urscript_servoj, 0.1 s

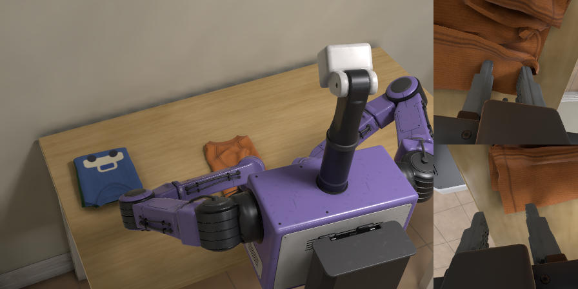R joints 94 30 57 133 -90 -77 38, 285 -75 47, 3 0 -100, 100 0 3, 45. L joints 55 34 93 116 -82 -107 26, 324 57 19, -13 0 -99, -99 0 13, 30. Torso joints 789. Base. Camera -710 537 1466, 67 -24 -70, -31 -95 3
servoj([1.6384, 0.5268, 0.9888, 2.3127, -1.5696, -1.3473, 0.6677]) # right
rq_move(133) # right
servoj([0.9520, 0.5960, 1.6203, 2.0256, -1.4374, -1.8705, 0.4469]) # left
rq_move(174) # left
set_torso([0.789])
set_base([0.000, 0.000, 0.0000])

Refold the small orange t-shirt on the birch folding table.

servoj([1.6392, 0.5265, 0.9895, 2.3130, -1.5680, -1.3479, 0.6678]) # right
servoj([0.9451, 0.6077, 1.6043, 2.0646, -1.4868, -1.8629, 0.4757]) # left
rq_move(161) # left
set_base([0.000, 0.000, -0.0003])
